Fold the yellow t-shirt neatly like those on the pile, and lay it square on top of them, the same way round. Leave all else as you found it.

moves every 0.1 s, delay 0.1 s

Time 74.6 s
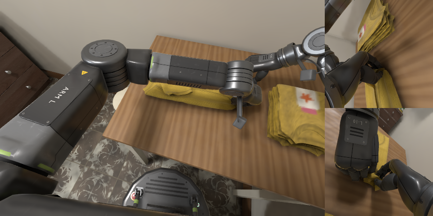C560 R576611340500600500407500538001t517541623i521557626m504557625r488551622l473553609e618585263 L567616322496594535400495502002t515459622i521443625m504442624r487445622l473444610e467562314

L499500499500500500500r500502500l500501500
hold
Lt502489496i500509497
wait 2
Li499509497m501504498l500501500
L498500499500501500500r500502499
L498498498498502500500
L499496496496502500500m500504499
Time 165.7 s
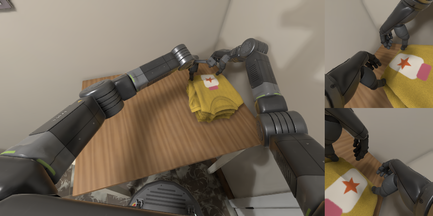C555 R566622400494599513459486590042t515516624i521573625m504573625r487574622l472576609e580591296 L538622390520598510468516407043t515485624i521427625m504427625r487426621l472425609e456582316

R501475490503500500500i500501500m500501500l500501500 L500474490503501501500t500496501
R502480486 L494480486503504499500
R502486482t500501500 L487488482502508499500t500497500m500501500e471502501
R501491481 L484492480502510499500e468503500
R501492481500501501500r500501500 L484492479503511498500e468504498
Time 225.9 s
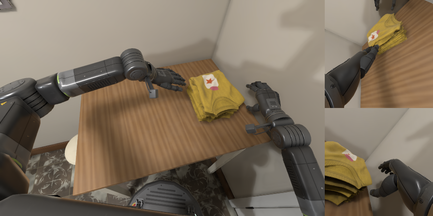C555 R592620349503573568497432573074t515505625i521597626m504592625r488593621l473590609e601619223 L500618355492599515411500455030t555396574i527356597m505347602r482355597l460378585e409576311

R501503502501500500500t500503500i500501500m500499500
R502503503501500500500t499500500i500502500m500499500
R502503503501500499500t500502500i500496500m500497500r500498500l500498501
R501503503501500499500t500502500i500496500
R500504503i500496500
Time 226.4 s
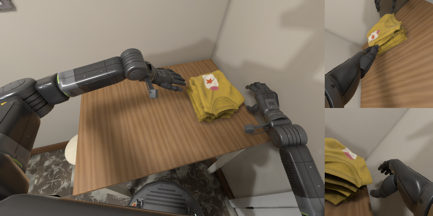C555 R593622351504572570496431572067t515506625i521590626m504587626r488588621l473590609e601620224 L500618355492599515411500455030t555396574i527356597m505347602r482355597l460378585e409576311

R500503503501500499500i501500500
R500503503t500506500i500497500m500498500r500497500l500497500
R500503503501500500500t500502500i500497500
R499503503501499500500t500502500i500496500m499498500
R498503503501499499500t500501500i500496500m499497500r500497500l500499500
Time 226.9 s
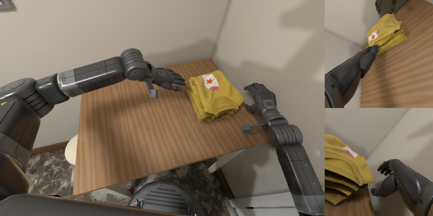C555 R594625353504571571495429571060t515510625i521586626m504585626r488585621l473586609e600620225 L500618355492599515411500455030t555396574i527356597m505347602r482355597l460378585e409576311

R497502503i500496500
R496501502t500504500i500499500
R496500501t500501500i500499500
R496500500t500504500i500497500m500498500
R496499499t500499500i500499500m501500500
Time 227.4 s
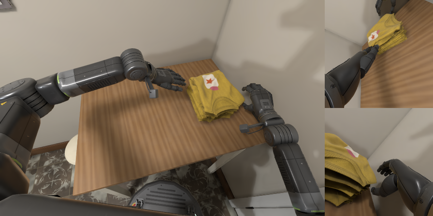C555 R592626355504570571494429570054t515513625i521583626m504582626r488582621l473585610e599621227 L500618355492599515411500455030t555396574i527356597m505347602r482355597l460378585e409576311

R496499498
R496499498m500501500
R495499498t500498500
R495499499
R495499499
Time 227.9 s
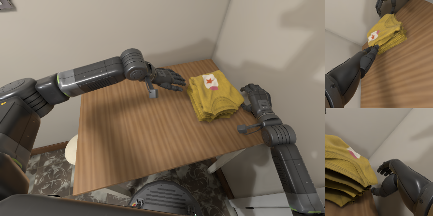C555 R590626354504570571494429570054t514512625i521582626m504582626r488582621l473585610e598622226 L500618355492599515411500455030t555396574i527356597m505347602r482355597l460378585e409576311

R495499499
hold
R498499499t502500500
hold
hold
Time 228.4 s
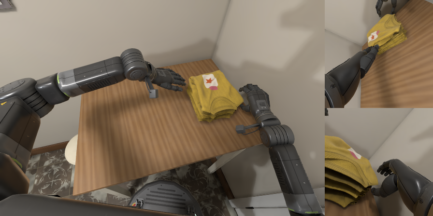C555 R589626354504570571494429570055t514512625i521582626m504582626r488582621l473585610e596623226 L500618355492599515411500455030t555396574i527356597m505347602r482355597l460378585e409576311

hold
R503499498 L504500501500499499500
R506498495t502499500i500501500r500501500 L510500501501497498500
R506497493t501499500 L513501501501496498500
R504495491500500501500t499498500i500502500m500502500r500502500l500501500 L515501502501496498500
R502493489 L516501502502496497500
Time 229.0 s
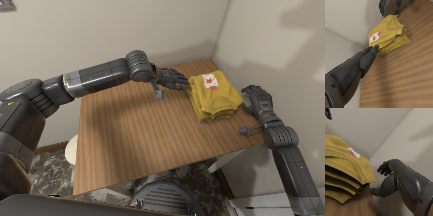C555 R591625352504570571494429570056t516511625i521582626m504582626r488583621l473585610e598622224 L505618356494599516413503451030t555396574i527356597m505347602r482355597l460378585e411577312

R502491488499500501500t499498500i500503500m500503500r500503500l500503500 L517502502502496496500
R500489488499500501500 L518502502502496496500
R500488488499500501500t500497500i500503500m500503500r500503500l500502500 L519503503502495496500
R500489487499500501500l500501500 L520504503502495496500
R499489487499500501500t500497500i500502500m500503500r500502500l500502499 L522504503502495496500
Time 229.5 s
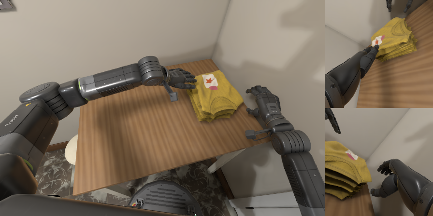C555 R592621345503571570496430571063t515508625i521586626m504586626r488587621l473589609e601619219 L515620358499598519418510444030t555396574i527356597m505347602r482355597l460378585e419581313

R497490487499500501500t500497500i500502500r500502500 L522504503502495496500
R496490487500500501500t500497500i500503500m500503500r500503500l500503499 L522504503502495495500
R495491487500500502500t500497500l500502500 L522504504502494495500
R494491488t500497500i500503500m500503500r500503500l500503499 L522504504502494495500
R493492488499500501500 L522504504503495496500
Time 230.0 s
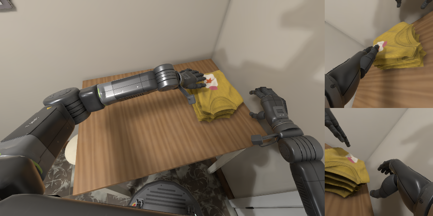C555 R590616338500572569498431572071t515504625i521590626m504590626r488590621l472592608e601618213 L528623360505597522425518436030t555396574i527356597m505347602r482355597l460378585e430587314

R492492488499500501500t500497500i500503500m500503500r500503500l500503499 L522505504503495496500e521507499
R492493489 L522505504502494495500
R493494490500500501500t500498500i500502500m500502500r500502500l500502499 L521505504502494495500
R493495492 L520506504503495496500
R494495494 L518507504503495497500
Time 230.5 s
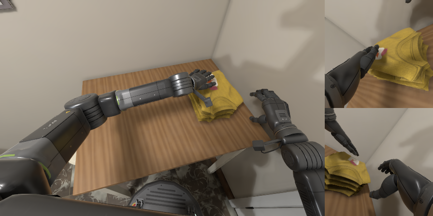C555 R587613332499573569499431573078t515500625i521593626m504593626r488594622l473594607e599618208 L541626363510596527434527430030t555396574i527356597m505347602r482355597l460378585e442592313

R496497496 L517508504502495496500
L515509503502496496500
L512513503
L510516502
L505518501
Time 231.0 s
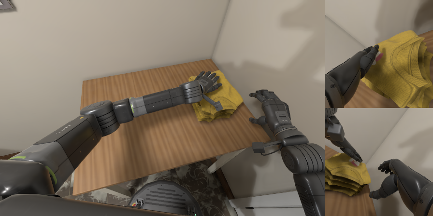C555 R585612331499573569499431573079t515500625i521594626m504594626r488594622l473593608e598618207 L549632365513594530440532427030t555396574i527356597m505347602r482355597l460378585e451597310

L501515500
L498509500
hold
L499495500e499495503
L499490500
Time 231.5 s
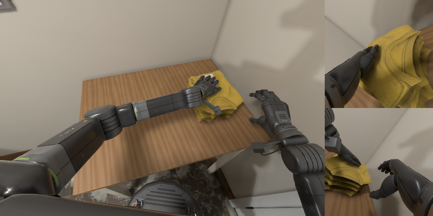C555 R585612331499573569499431573079t515500625i521594626m504594626r488594622l473593608e598618207 L550637365513594530440532427030t555396574i527356597m505347602r482355597l460378585e453599308

L497487501
L496487501
L494488501
L491491501
L486493503
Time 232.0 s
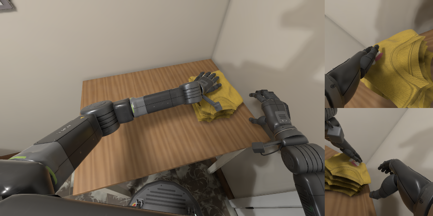C555 R585612331499573569499431573079t515500625i521594626m504594626r488594622l473593608e598618207 L548632366513594531440532427030t555396574i527356597m505347602r482355597l460378585e451597310

L482494503
L480496502
L479498502
L479501502
L480503502
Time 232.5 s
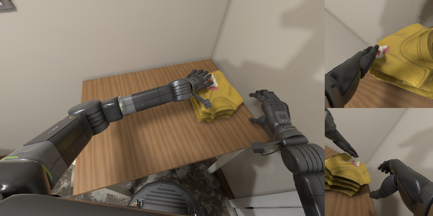C555 R585612331499573569499431573079t515500625i521594626m504594626r488594622l473593608e599618207 L539630367513594531440532427030t555396574i527356597m505347602r482355597l460378585e443596310

L484505501e486500499
L489506501e490500499
L493508501e495502498
L496510500e498504497
L497511500e500505497
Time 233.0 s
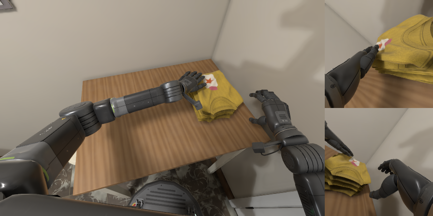C555 R586612331499573569499431573079t515500625i521594626m504594626r488594622l473593608e599618207 L533633368513594531440532427030t555396574i527356597m505347602r482355597l460378585e436597309

L498510500e501504497
L499506500e501503498
L499500500
L499491499
L498482499
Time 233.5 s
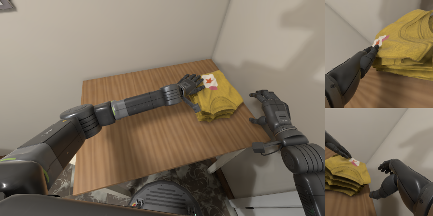C555 R586612331499573569499431573079t515500625i521594626m504594626r488594622l473593608e599618207 L532637368513594530440532427030t555396574i527356597m505347602r482355597l460378585e436599308

L496480498
L494481497499501501500
L490483494498502502500
L486483490497503502500
L480485487497503502500e479487504
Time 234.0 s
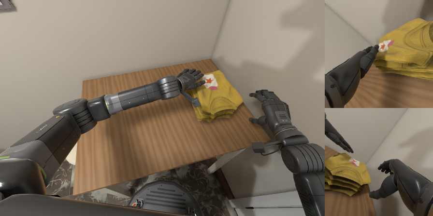C555 R585612331499573569499431573079t515500625i521594626m504594626r488594622l473593608e599618207 L529627365512595529438530427030t555396574i527356597m505347602r482355597l460378585e433595310

L477485485497503503500
L476487484497503503500
L476486484497503502500
L477488484497502502500
L477488484497502503500
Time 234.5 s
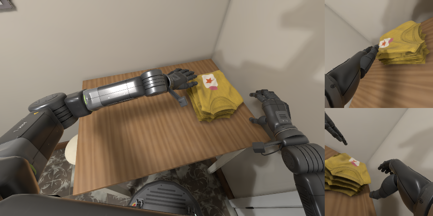C555 R586612331499573569499431573079t515500625i521594626m504594626r488594622l473593608e599618207 L517619357510597523433524430030t555396574i527356597m505347602r482355597l460378585e420589310

L478489484497502503500
L478489483497502502500
L478491483497502502500
L479492484498502502500
L480493485498502502500
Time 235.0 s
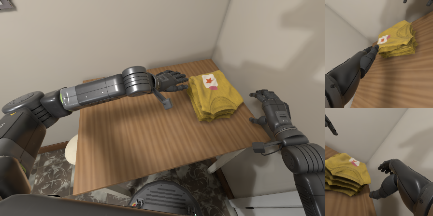C555 R586612331499573569499431573079t515500625i521594626m504594626r488594622l473593608e599618207 L505614347506598518429517431030t555396574i527356597m505347602r482355597l460378585e409585308

L482494487
L484495488498501501500
L487496489498501502500
L493498494
hold
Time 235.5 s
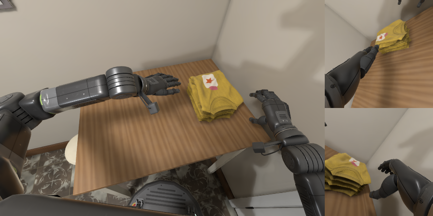C555 R586612331499573569499431573079t515500625i521594626m504594626r488594622l473593608e599618207 L497612341504599516428514432030t555396574i527356597m505347602r482355597l460378585e401582304

L499500500
hold
R500499500500500501500t500499500i500501500m500501500r500501500l499503499
R500500500500500504500
R501501500500501507500t500499500i500502500m500502500r500502500l499503499
R501501500500501510500t500499500r500501500l500502499
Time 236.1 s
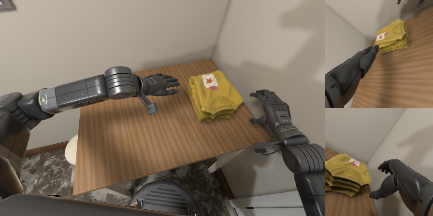C555 R586612331496573569502431573080t515499625i521595626m504595626r488595622l472595607e599618207 L496612340503599516428513432030t555396574i527356597m505347602r482355597l460378585e400581303

R501501499501500512500t500498500m500502500r500502500l500502499
R501502499501500513500i500501500
R502502500501501514500t500498500i500502500m500502500r500502500l500503499
R502502500501501515500
R502503499501500516500t500498500i500502500m500502500r500502500l500503499
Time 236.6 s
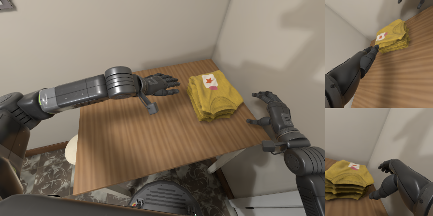C555 R586613331480569570520433571086t515496625i521598626m504597626r488598622l472597606e598618205 L496612340503599516428513432030t555396574i527356597m505347602r482355597l460378585e400581303

R502504499501500516500
R502503499501501516500t500498500i500502500m500502500r500502500l500502499
R502503500501501517500r500502500
R501504500502501518500t500498500i500502500m500503500r500503500l500503499
R501504499502501518500r500502500
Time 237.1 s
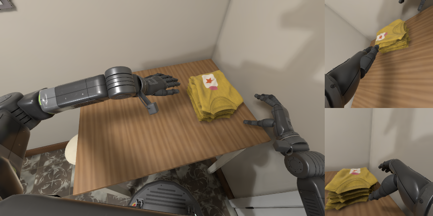C555 R587615330460558572540441570092t515493624i521601626m504600626r487600622l472600605e598617203 L496612340503599516428513432030t555396574i527356597m505347602r482355597l460378585e400581303

R502504499501501518500t500498500i500501500m501502500r500502500l500502499
R502504499501500517500
R501504500501500517500t500498500i500502500m500502500r500502500l500501499
R501504500501501516500
R501504499501501516500t500498499i500502499m500502499r500502500l500502499
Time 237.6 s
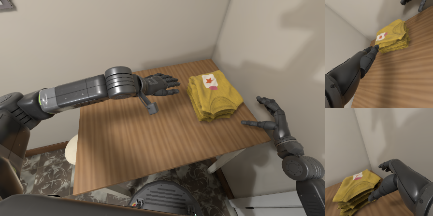C555 R587616330446541573557454568096t515491624i521602625m504602626r487603622l472602604e600614201 L496612340503599516428513432030t555396574i527356597m505347602r482355597l460378585e400581303

R500503499501500515500
R501503500501500514500i500503499m500502500r500502500
R501503500501501513500t500499500
R500503500501501512500m500500501r500499500
R499502500501500510500t500499500i500503499m500501500r500501500l500501500
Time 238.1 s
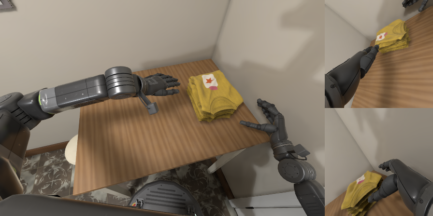C555 R587618330437522575569472566096t515488623i521603625m504606625r487606622l472604603e605611201 L496612340503599516428513432030t555396574i527356597m505347602r482355597l460378585e400581303

R500502500500500509500r500501500
R500501500500500505500
hold
hold
R500502500499500500500
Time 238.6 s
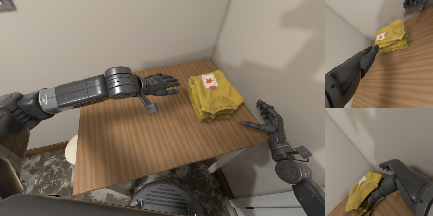C555 R587619330435515575572479566096t515488623i521605624m504606625r487607622l472603603e609608202 L496612340503599516428513432030t555396574i527356597m505347602r482355597l460378585e400581303

R500504500498501500500
R501506500496501499500
R501506501496501499500
R501506501496501499500
R502507501496501499500
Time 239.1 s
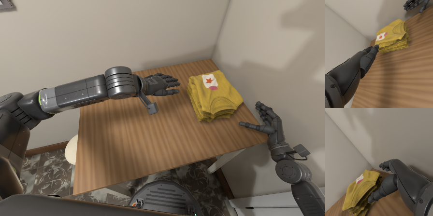C555 R588622330437519575573482566096t515488623i521605624m504606625r487607622l472603603e604611201 L496612340503599516428513432030t555396574i527356597m505347602r482355597l460378585e400581303

R502506501497501500500
R502505500497501500500
hold
hold
hold
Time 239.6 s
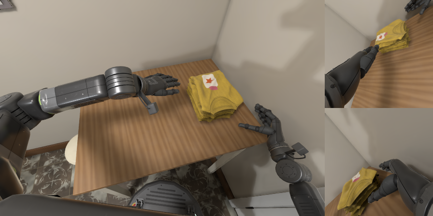C555 R589625330438523575573485566096t515488623i521605624m504606625r487607622l472603603e598615200 L496612340503599516428513432030t555396574i527356597m505347602r482355597l460378585e400581303

hold
R499499501
R499499502
hold
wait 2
R500499500501500497500m500499500
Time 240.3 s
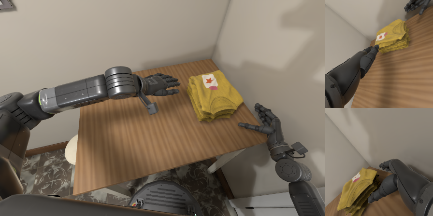C555 R589624330438523575574485566096t515488623i521605624m504606625r487607622l472603603e598616201 L496612340503599516428513432030t555396574i527356597m505347602r482355597l460378585e400581303

R499498501502500493500t500501500i500499500r500499500
R499498502502500491500
R499497503502500490500t500501501r500499500l500501500
R499497503503499489500m500499500
R498498503503499488500i500503499m500498500r500499500
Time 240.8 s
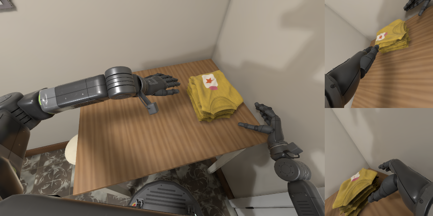C555 R589624331441529576570472565096t515489623i521600626m504606625r487606622l472603603e598616201 L496612340503599516428513432030t555396574i527356597m505347602r482355597l460378585e400581303

R499498504503499487500t500501500r500499500
R499498504503500487500t500501500r500498500l500499500
R499498504503500487500m500499500r500499500
R498498505503499486500t500501501i500502500m500498500r500499500l500498501
R499498505504499484500r500499500l500500501
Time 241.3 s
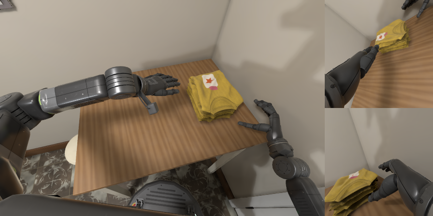C555 R589624333448538577562454564096t515490623i521600626m504604625r487604622l472602603e600616203 L496612340503599516428513432030t555396574i527356597m505347602r482355597l460378585e400581303

R499499505504499484500t500502501r500498500l500499501
R499498505504499484500i500499500m500499500l500498501
R499498505504499484500i500499500l500501500
R499499505504499484500t500505501i500497501m500499500r500499500l500500501
R499499506504499484500t500502500i500499500m500498500l500502499
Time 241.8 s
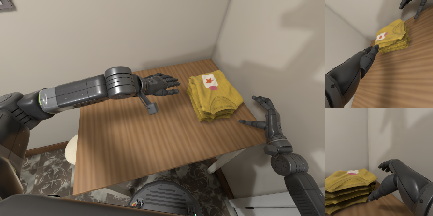C555 R589623336460547579541432561094t515492624i521601625m504602625r487602622l472601604e603614206 L496612340503599516428513432030t555396574i527356597m505347602r482355597l460378585e400581303

R500499506503499484500t500503501i500498500r500499500l500498501
R500499506503499485500t500499499i500500499r500499500
R501500506503499486500
R502500506504499486500m500499500r500499500
R503501506504498487500t500499500
